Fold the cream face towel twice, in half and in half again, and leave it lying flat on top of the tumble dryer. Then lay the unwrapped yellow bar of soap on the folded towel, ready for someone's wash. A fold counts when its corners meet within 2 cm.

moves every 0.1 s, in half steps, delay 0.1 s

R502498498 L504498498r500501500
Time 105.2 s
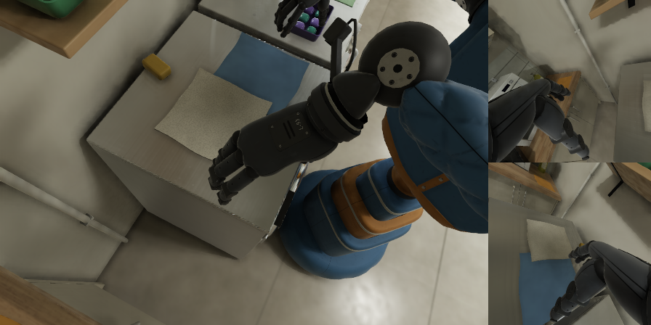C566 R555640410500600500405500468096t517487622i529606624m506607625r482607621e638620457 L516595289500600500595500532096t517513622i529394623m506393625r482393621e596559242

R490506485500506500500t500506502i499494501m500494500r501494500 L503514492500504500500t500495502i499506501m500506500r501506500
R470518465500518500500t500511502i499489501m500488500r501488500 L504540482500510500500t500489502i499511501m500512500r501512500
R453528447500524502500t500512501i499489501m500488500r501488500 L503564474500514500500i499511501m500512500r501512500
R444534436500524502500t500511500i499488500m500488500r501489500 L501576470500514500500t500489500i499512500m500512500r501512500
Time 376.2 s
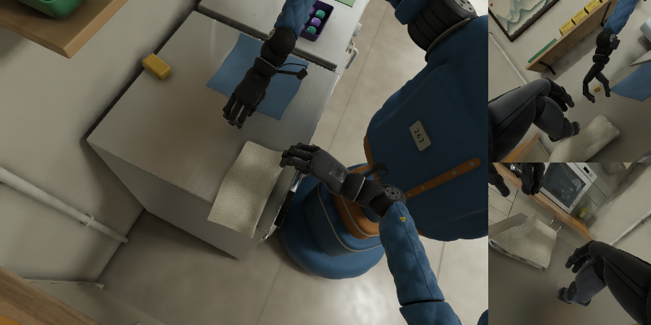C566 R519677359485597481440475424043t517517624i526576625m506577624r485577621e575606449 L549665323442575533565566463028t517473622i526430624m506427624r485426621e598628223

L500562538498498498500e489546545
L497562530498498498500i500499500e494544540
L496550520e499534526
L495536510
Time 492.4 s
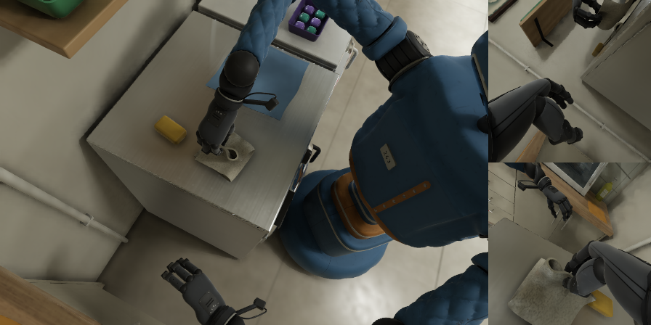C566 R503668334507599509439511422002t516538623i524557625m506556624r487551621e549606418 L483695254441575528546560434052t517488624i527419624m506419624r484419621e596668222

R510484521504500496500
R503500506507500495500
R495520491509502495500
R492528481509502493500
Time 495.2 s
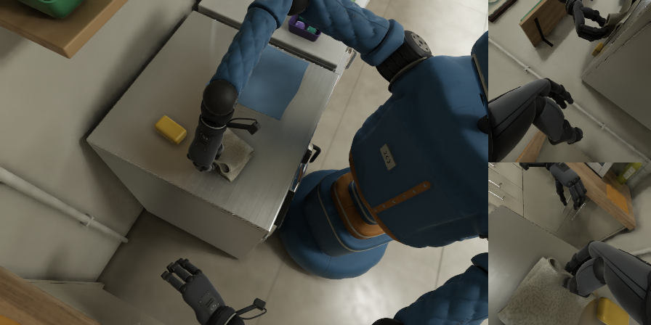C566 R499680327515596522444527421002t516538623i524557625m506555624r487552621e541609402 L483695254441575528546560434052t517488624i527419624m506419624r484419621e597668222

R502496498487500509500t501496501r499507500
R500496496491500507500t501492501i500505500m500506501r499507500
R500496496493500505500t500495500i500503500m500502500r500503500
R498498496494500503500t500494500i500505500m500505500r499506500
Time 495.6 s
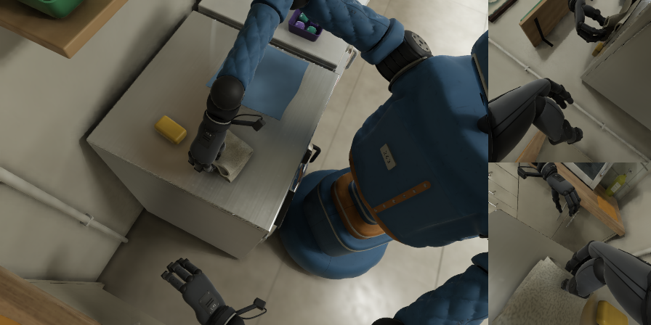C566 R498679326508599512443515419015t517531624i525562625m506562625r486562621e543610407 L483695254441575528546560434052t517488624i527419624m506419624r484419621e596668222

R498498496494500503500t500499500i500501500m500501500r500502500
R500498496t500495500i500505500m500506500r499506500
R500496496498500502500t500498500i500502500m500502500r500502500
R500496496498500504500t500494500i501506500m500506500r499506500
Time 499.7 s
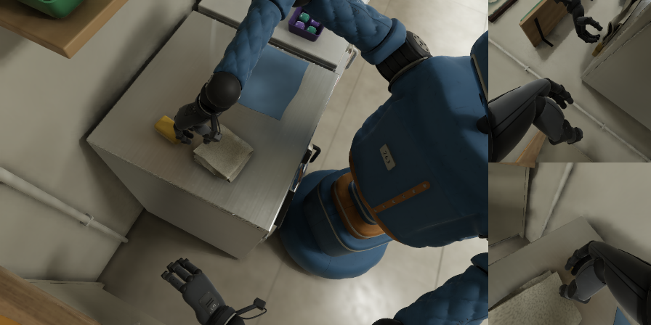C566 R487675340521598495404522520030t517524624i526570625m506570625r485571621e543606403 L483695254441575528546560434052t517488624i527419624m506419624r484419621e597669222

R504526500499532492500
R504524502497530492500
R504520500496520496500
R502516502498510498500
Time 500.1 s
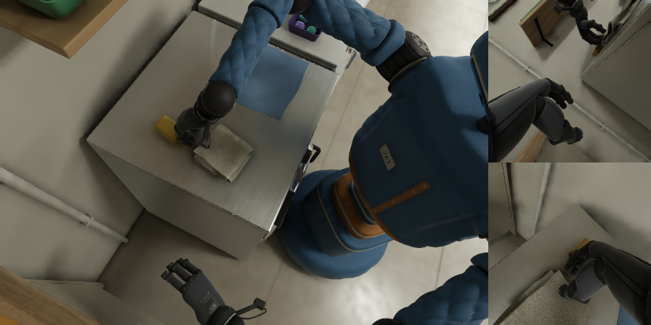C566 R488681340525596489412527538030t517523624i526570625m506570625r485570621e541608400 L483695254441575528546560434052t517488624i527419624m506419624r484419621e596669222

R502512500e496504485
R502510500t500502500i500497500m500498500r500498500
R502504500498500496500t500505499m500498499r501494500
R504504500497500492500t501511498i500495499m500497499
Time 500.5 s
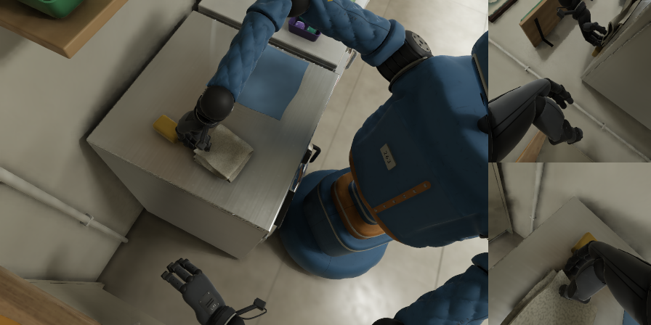C566 R488684340526596487414529542028t517524624i526569625m506568625r485569621e541609399 L483695254441575528545560434052t517488624i527419624m506419624r484419621e596668222

R506502499497500492500t501516496i499492498m500496499r500495500
R506504501497500492500t502516496i499491498m500495499
R504500500t501512496m500496499r500498500
Rt501506498r500497500
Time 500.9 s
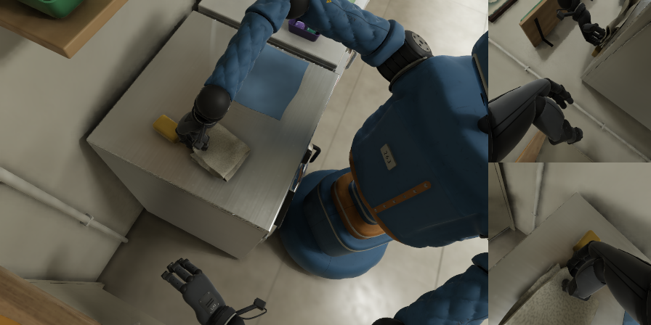C566 R488684339530594485416534542010t517537621i525562623m506564623r486563621e540610399 L483695254441575528546560434052t517488624i527419624m506419624r484419621e596668222

Rt500500501i500499500m500499500r500497500
Rt500496502i500501501m500500501
Rt499494502i500502501r500498500
Rt499494502r500498500
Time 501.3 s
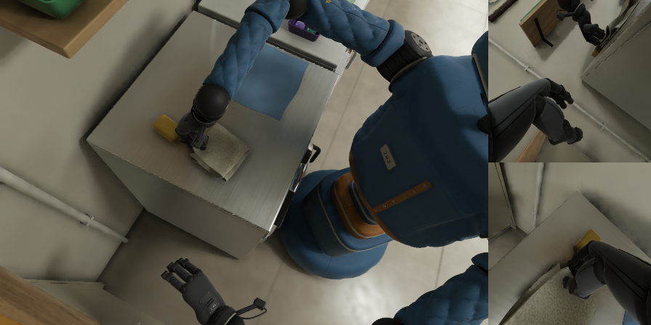C566 R488684339531594485416535541006t518539621i525561624m506562624r486560621e540610399 L483695254441575528546560434052t517488624i527419624m506419624r484419621e596668222

Rt499496501r500498500
Rt500498501
Rt500498501
Rt500501500i500499500m500499500
Rt500504499i500497499m500498500
R502496500t500505499
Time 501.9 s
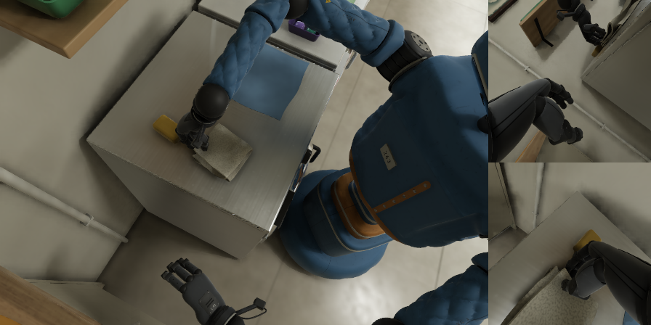C566 R488684339531594485416535541011t517534623i525561624m506562624r486558621e540610399 L483695254441575528546560434052t517488624i527419624m506419624r484419621e596668222

Rr500499500
Ri500499500m500499500
Rt500503499i500499500
Rr500499500
R504496500i500499500m500499500
R504492500502500504500
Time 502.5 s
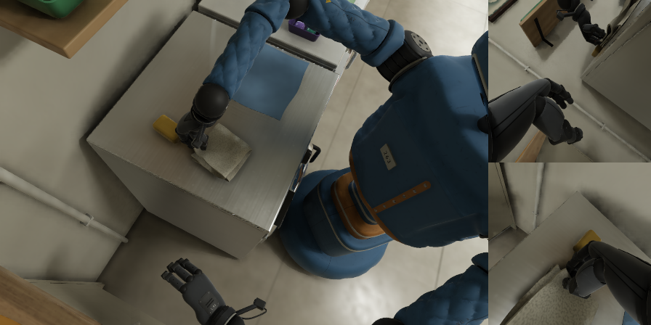C566 R489684339531594485416535541004t517538622i525559623m506560624r487556621e540610399 L483695254441575528546560434052t517488624i527419624m506419624r484419621e596668222

R504486498501500506500i500499500
R504482496503500506500m500499500r500499500
R506480497503500506500t501502500i500499500
R506480497503500508500
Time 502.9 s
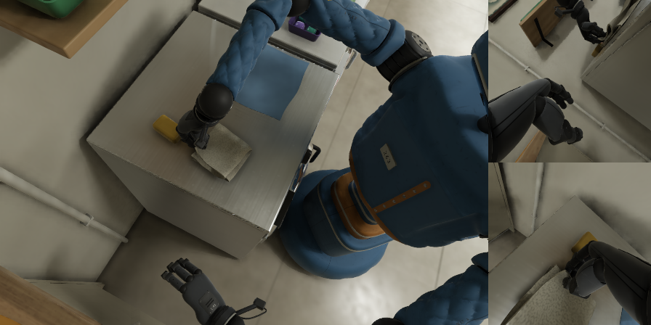C566 R489682339527595487415530542003t517539621i525558623m506559624r487556621e541608399 L483695254441575528546560434052t517488624i527419624m506419624r484419621e596668222

R506480497503500508500i500499500m500499500
Rt500502500i500498500r500499500
Rm500498500
Rt500503499r500499500
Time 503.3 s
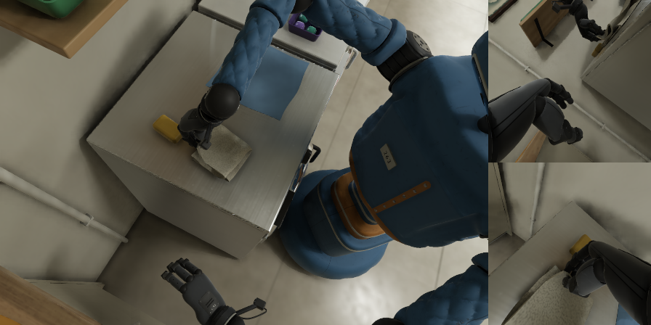C566 R489679338523597488413526542002t517540622i524558624m506558624r487555621e541606399 L483695254441575528546560434052t517488624i527419624m506419624r484419621e596668222

R502496500i500497499m500498499r500499500
Rr500499500
Rr500499500
R502496500
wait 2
R506488499500498500500
R508480497500496500500
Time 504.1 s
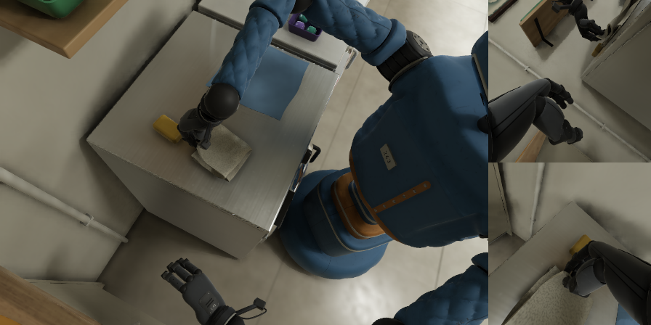C566 R490678338524596488413526542001t517540622i524557624m506557624r487553621e542606399 L483695254441575528546560434052t517488624i527419624m506419624r484419621e596668222

R510478497500496500500
R511478495500496500500
R509480493500494500500
R507486491
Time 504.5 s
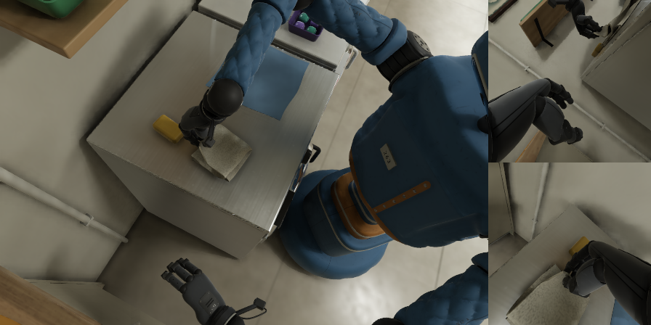C566 R491674337524596489412526539001t517540622i524557624m506557624r487553621e542604400 L483695254441575528546560434052t517488624i527419624m506419624r484419621e596668222

R505492490500496500500
R501494490500494500500
R499498490
R501500492500496500500
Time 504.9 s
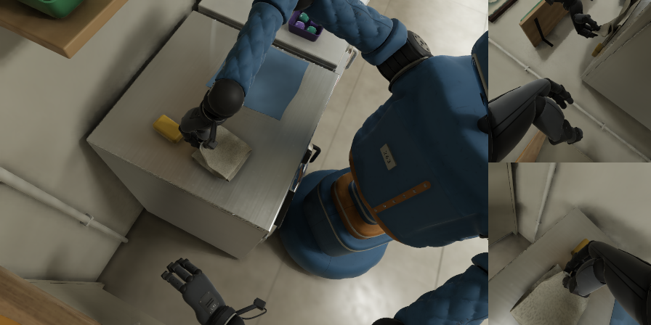C566 R491673335524596490410526536001t517540622i524557624m506557624r487553621e542604399 L483695254441575528546560434052t517488624i527419624m506419624r484419621e596668222

R502500496
hold
R502498500
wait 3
R500504502
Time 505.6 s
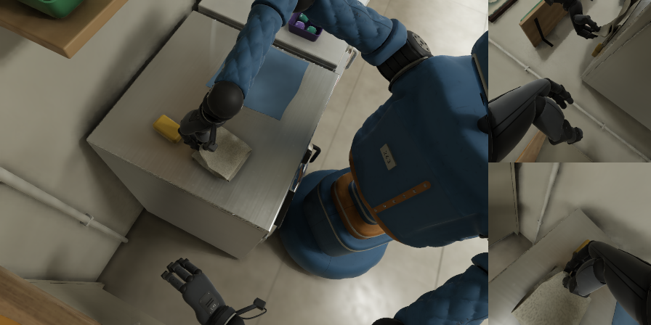C566 R491674334525596490410526535001t517540622i524557624m506557624r487553621e542604398 L483695254441575528546560434052t517488624i527419624m506419624r484419621e596668222

R496512504498500498500
R496516504498500496500
R496514502498500496500e493510487
R498514502498502496500
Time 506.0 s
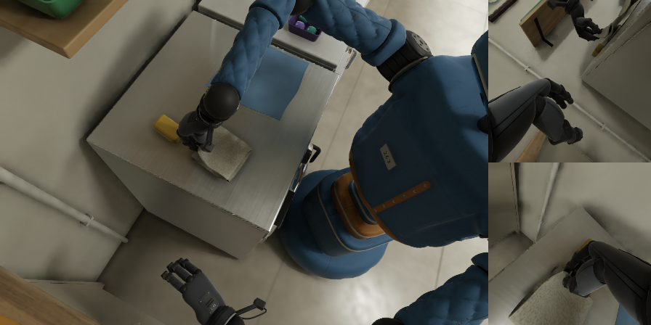C566 R490677335527596490411529534001t517540622i524557624m506557624r487553621e541606397 L483695254441575528546560434052t517488624i527419624m506419624r484419621e596668222

R498514502498504496500
R498516502498504496500
R500512502498504498500
hold
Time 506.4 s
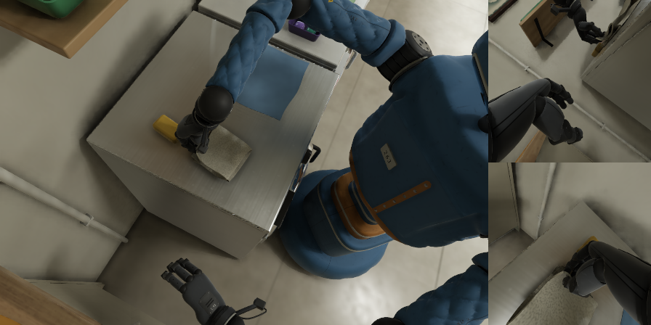C566 R489681335530595488413532537001t517540622i524557624m506557624r487553621e540608397 L483695254441575528546560434052t517488624i527419624m506419624r484419621e596668222

hold
R502496500500500500500
R502498500
R502498500
R500494500505500513500t500502500i500498500
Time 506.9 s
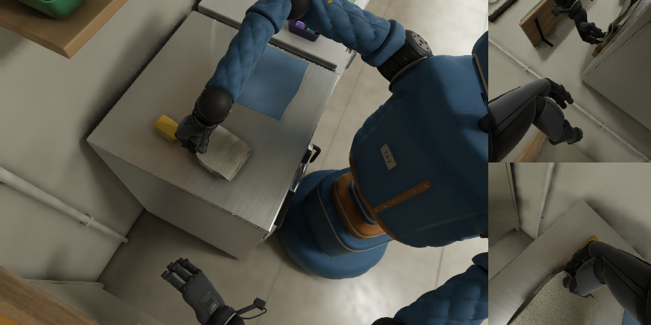C566 R489681335530595487413532537001t517540622i524557624m506557624r487553621e540609397 L483695254441575528546560434052t517488624i527419624m506419624r484419621e596668222

R500492502510500523500
R500494502508500521500t500500501i500499500m500501500r500502500
R498496502507500513500t500496501i500502500m500503501r500506500
R498498502505500509500t500491501i501506500m500506501r499508500
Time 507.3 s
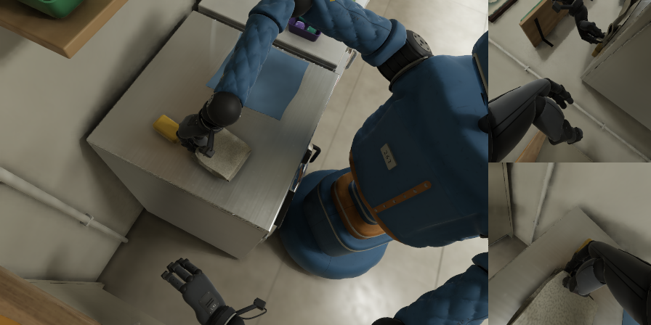C566 R488681336517598492410519538002t517539623i524557624m506558624r487554621e541606396 L483695254441575528545560434052t517488624i527419624m506419624r484419621e596668222

R498498502503500508500t500494501i500503501m500503501r499506500
R498496504501500506500t500491500i501507500m500506500r499508500
R498496504502500504500t500497500i500502500m500502500r500503500
R498498504502500504500t500493500i501507500m500507500r499507500
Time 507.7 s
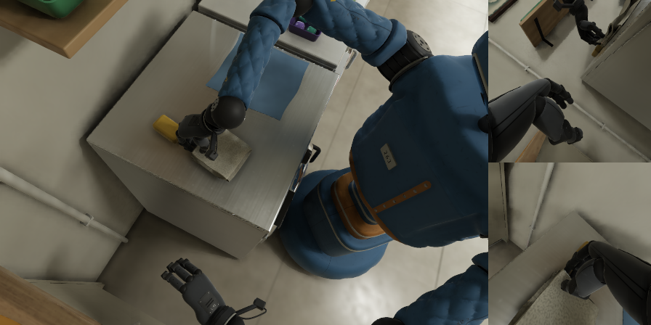C566 R487681336513599495409514538014t517532624i525562625m506562625r486562621e541606396 L483695254441575528546560434052t517488624i527419624m506419624r484419621e596668222

R498498502502500504500t500498500i500502500m500502500r500502500
R498496502502500504500t500493500i501507500m500507500r499507500
R498496502502500504500t500498500i500502500m500502500r500502500
R498490502t500493500i501506500m500507500r499506500
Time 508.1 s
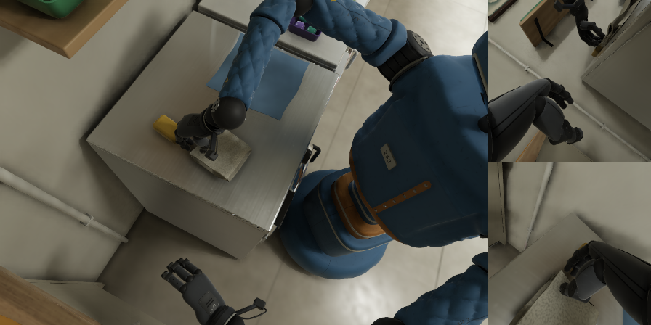C566 R485681337509599496408510539028t517525623i526569625m506569625r485569621e541606396 L483695254441575528546560434052t517488624i527419624m506419624r484419621e596668222

R498482504t500498500i500501500m500502500r500501500
R498472504t500493500i501506500m500506500r499506500
R496466504t500498500i500502500m500501500r500502500
R494460503t500493500i501507500m500506500r499507500
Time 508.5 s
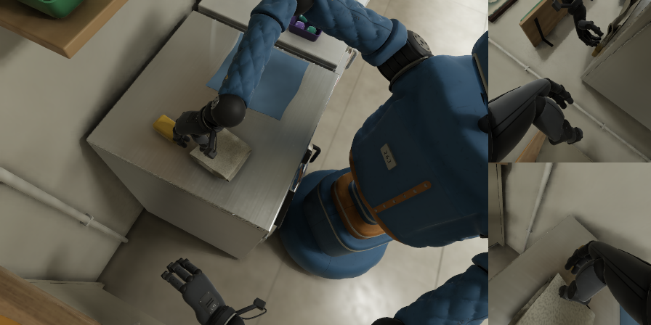C566 R484677337509600496408510539038t517520623i526574625m506574625r485574621e542604396 L483695254441575528546560434052t517488624i527419624m506419624r484419621e596668222

R493460505
R498474504
hold
hold
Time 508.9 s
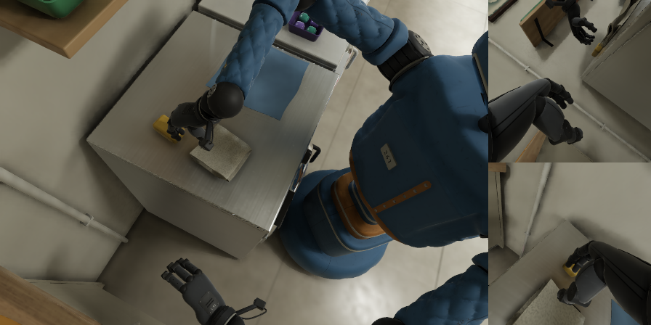C566 R483671338509600496408510539048t517514623i526579625m506579625r485579621e542602397 L483695254441575528546560434052t517488624i527419624m506419624r484419621e596668222

hold
hold
R498498504500486502500t500498500i500502500m500502500r500502500
R493498507500470504500t500492500i501507500m500508500r499507500
R491500513500464504500t500488500i501512500m500512500r499512500
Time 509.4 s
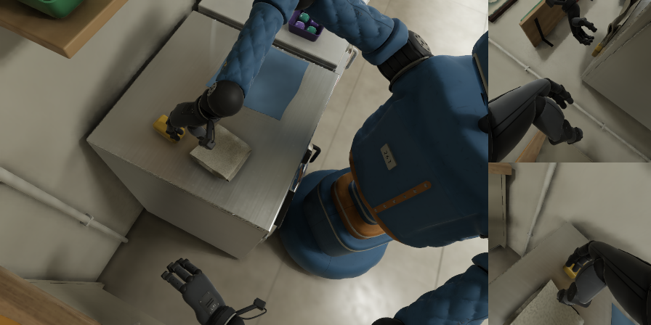C566 R482671339508600497405508529053t516512624i527582625m506582625r484582621e543603400 L483695254441575528546560434052t517488624i527419624m506419624r484419621e596668222

R489500513498464504500
R489500513498464504500
R486500515499464506500
R486500515500464504500e505514527
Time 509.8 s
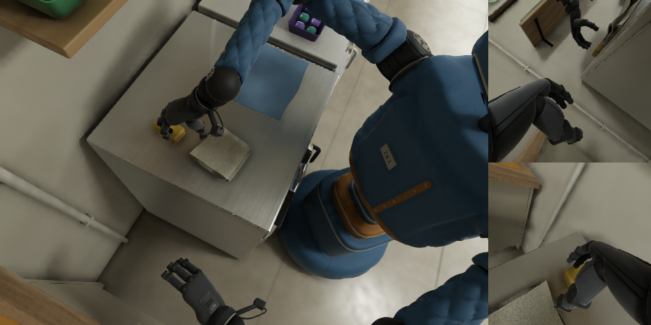C566 R479671342505600498400505501072t516502624i528591625m506591625r483592621e544606408 L483695254441575528546560434052t517488624i527419624m506419624r484419621e596668222

R486500515498464504500e504514523
R486500515498464504500e502520522
R486500515498464504500e500520518
R486500515498464504500
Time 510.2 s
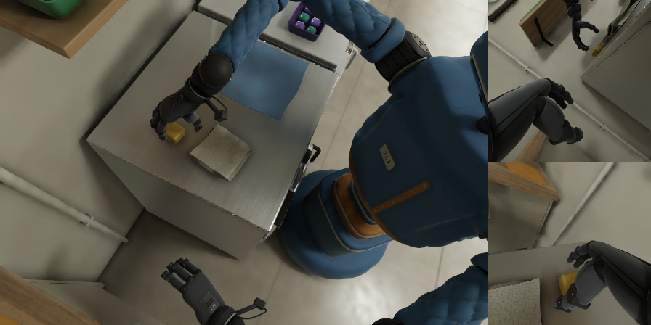C566 R475672345504600498404503474073t516502623i528591625m506591625r483592621e545610414 L483695254441575528546560434052t517488624i527419624m506419624r484419621e596668222

R487502513498464504500
R486502515500464504500
R486500515499464506500
R489500513497464506500
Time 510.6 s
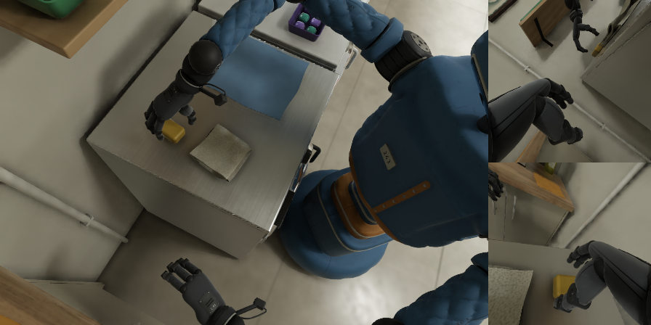C566 R471673348501600498414500449073t516502623i528591625m506591625r483592621e546615418 L483695254441575528546560434052t517488624i527419624m506419624r484419621e596668222

R489500511498464504500
R489500511500464504500
R491500511499464506500
R493498509499464506500
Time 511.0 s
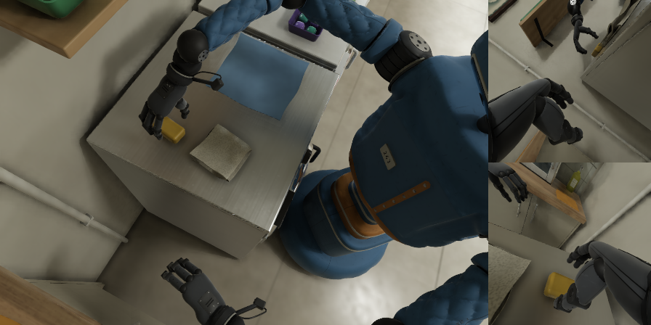C566 R468674350498600496431496428073t516502623i528591625m506591625r483592621e545621419 L483695254441575528546560434052t517488624i527419624m506419624r484419621e596668222

R495498508500466504500
R498498504500478502500
hold
hold
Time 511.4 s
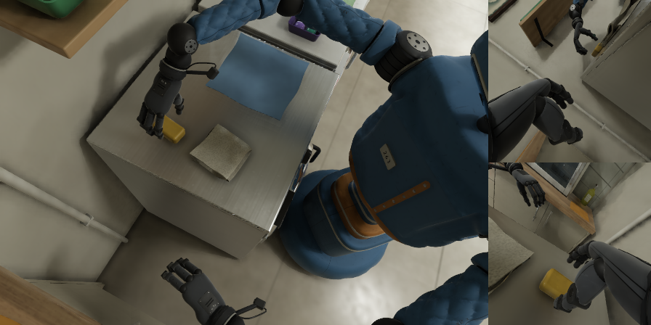C566 R467674351497600496444495417073t516502623i528591625m506591625r483592621e544624418 L483695254441576528546560434052t517488624i527419624m506419624r484419621e597668222

hold
hold
R506512501500502500500t500502500i500499500r500499500e498500496
R508528503i500498500m500498500r500498500
R506532503t501505500i500497500m500499500
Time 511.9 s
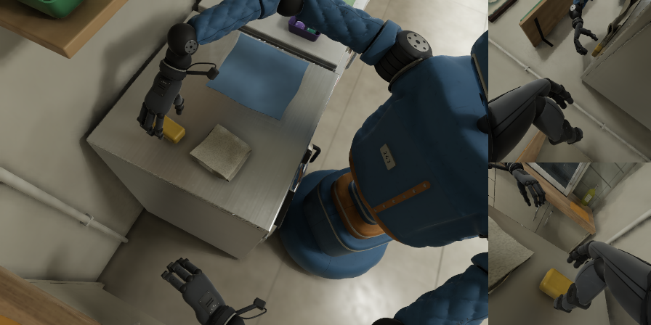C566 R467676352497600496443495418072t516503623i528591625m506591625r483591621e544624418 L483695254441575528546560434052t517488624i527419624m506419624r484419621e597668222

R504532500t500503500m500498500r500498500
R504526500t500504500i500498500r500498500
R504520500t500509500i500495500m500496500r500496500
R502512500t500502500i500497500
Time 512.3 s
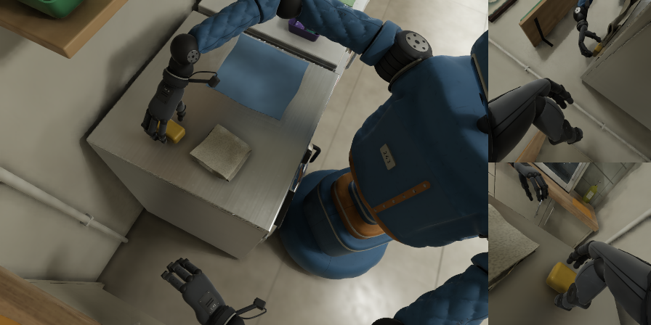C566 R468683352498600496443495418065t517507623i527588625m506589625r484589621e544627419 L483695254441576528546560434052t517488624i527419624m506419624r484419621e597668222

R502508498t500506500i500496500
Rt500497500i500501500
Ri500501500
Ri500501500
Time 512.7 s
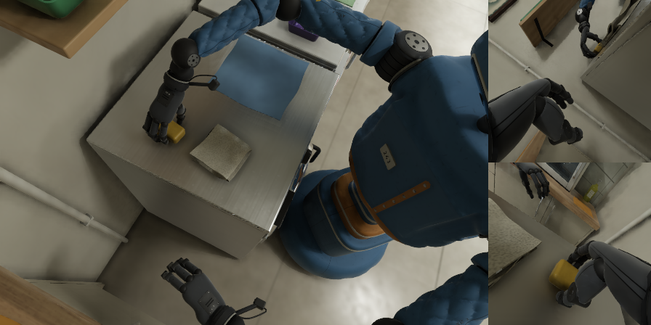C566 R468685352497600496443495418058t517511624i527585625m506586625r484586621e544628418 L483695254441575528546560434052t517488624i527419624m506419624r484419621e596668222

hold
Rt500503500i500497500m500497500r500497500
Rt500509500i499492500m500492500r501492500
Rt500512500i499488500m500488500r501488500
Rt500511500i499488500m500488500r501488500
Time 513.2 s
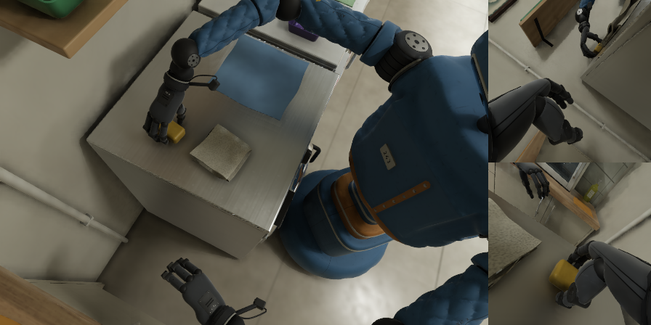C566 R468685352497600496443495418051t517514624i527581625m506581625r484581621e544628418 L483695254441575528546560434052t517488624i527419624m506419624r484419621e596668222

Rt500501500i500500499m500501500r500499500
Rt501510498i500499499m500503499r500499500
Rt501518497i500496499m500501499
Rt501518497i499492499m500497499
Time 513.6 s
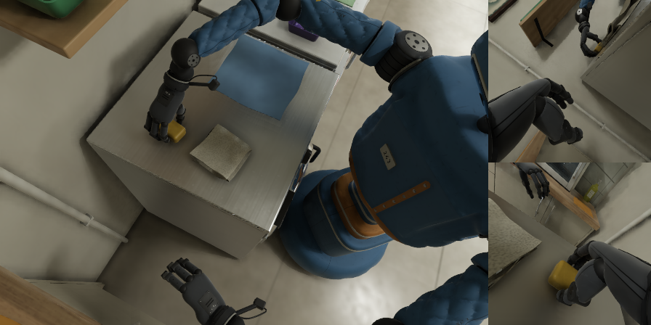C566 R468685352497600496443495418047t517516623i526579624m506579625r485578621e544628418 L483695254441575528546560434052t517488624i527419624m506419624r484419621e596668222

Rt501518497i499488499m500493499r500497499
hold
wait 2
R504480500
R504462498
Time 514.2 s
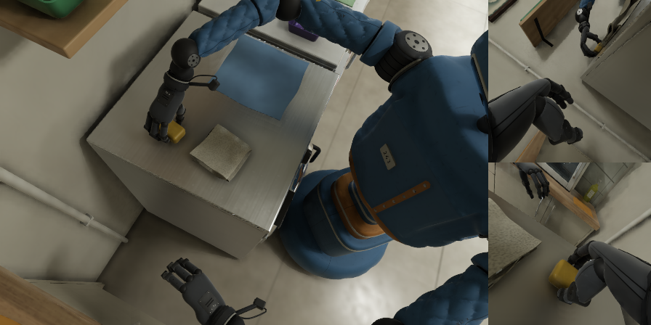C566 R468685352498600496443495418045t517517623i526578625m506578625r485578621e544628418 L483695254441575528546560434052t517488624i527419624m506419624r484419621e597668222

R513444493
R526438487e506466503
R545450477
R562468468
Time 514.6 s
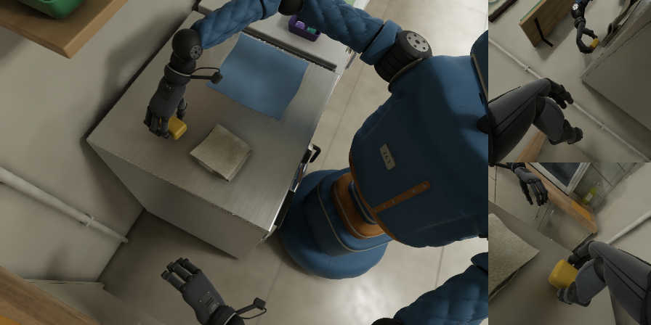C566 R471674350497600496443495418045t517517623i526578625m506578625r485577621e546621421 L483695254441575528546560434052t517488624i527419624m506419624r484419621e597668222

R572486463
R574490462
R575492460
R572494461
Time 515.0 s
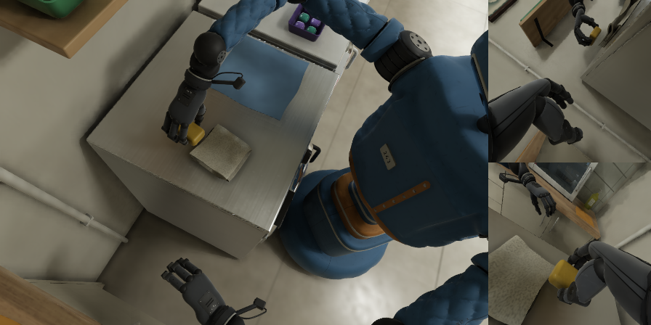C566 R486672342497600496443495418045t517517623i526578625m506578625r485577621e549618425 L483695254441575528546560434052t517488624i527419624m506419624r484419621e596668222

R568498463e502484498
R562506468500500500500
R545516477
R525526489
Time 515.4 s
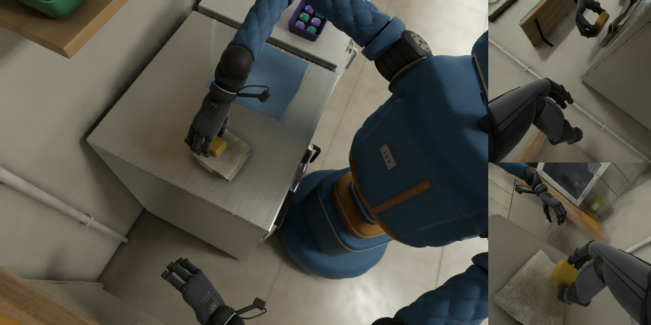C566 R500673335497600496443495418045t517516623i526578625m506578625r485577621e550616425 L483695254441575528545560434052t517488624i527419624m506419624r484419621e596668222

R511518495
hold
hold
hold
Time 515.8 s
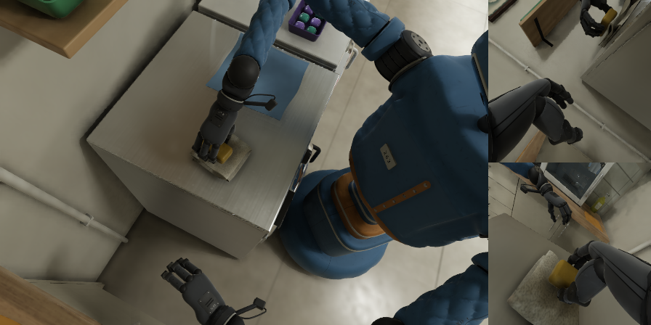C566 R501677334497600496443495418045t517516623i526578625m506578625r485577621e550617425 L483695254441575528546560434052t517488624i527419624m506419624r484419621e596668222

R502502500
R502510500t500518497
R502512500
R504508498
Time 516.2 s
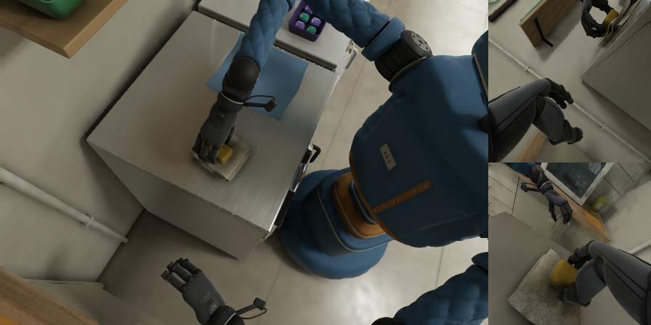C566 R501679334497600496443495418045t516516623i526578625m506578625r485578621e549618425 L483695254441575528546560434052t517488624i527419624m506419624r484419621e596668222

R504504498
hold
R502500500
R502498500
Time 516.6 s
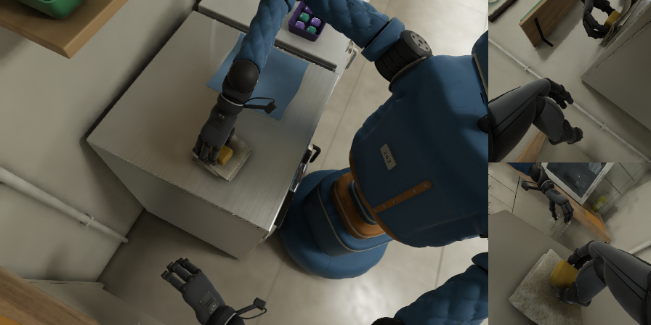C566 R501680334497600496443495418045t516516623i526578625m506578625r485578621e549618425 L483695254441575528546560434052t517488624i527419624m506419624r484419621e596668222

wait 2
Rt501510499i500495500m500497500r500499500
Rt501500500i500499500m500499500r500499500
Rt500499500i500501500m500501500r500501500
Rt500499500i500502500m500502500r500502500
Rt499499500i500502500m500503500r500503500
